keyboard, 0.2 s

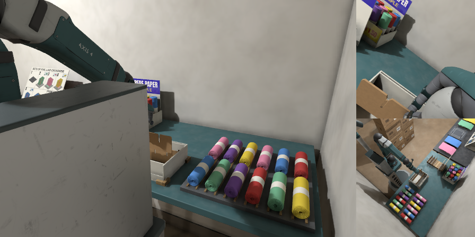R -122 301 746, -5 99 14, 51 -9 85, 0, tips 16 41 124, 17 53 125, 6 45 63. Base. Camera 432, 0 32 95, 100 0 0

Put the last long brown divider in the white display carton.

> f3
